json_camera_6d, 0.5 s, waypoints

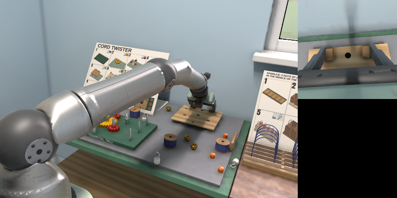R 256 37 1249, 27 47 84, 89 21 -40, 95. Base. Camera 539, 5 -93 -38
{"arm": {"position": [0.256, 0.037, 1.249], "rotation": [0.359, -0.860, 0.363, 0.894, 0.205, -0.397], "gripper": 0.095}, "base": [0.000, 0.000, 0.000]}

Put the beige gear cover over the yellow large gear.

{"arm": {"position": [0.252, 0.010, 1.235], "rotation": [0.359, -0.860, 0.363, 0.894, 0.205, -0.398], "gripper": 0.085}, "base": [0.000, 0.000, 0.000]}
